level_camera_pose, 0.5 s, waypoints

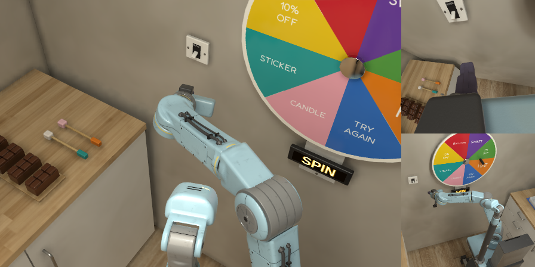R -8 786 879, 18 42 89, 97 8 -24, 0. Camera 2051, 2 73 68, 100 -3 0
R498696470518542589597508476000

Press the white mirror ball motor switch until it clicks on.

R498707503512501599599500488000
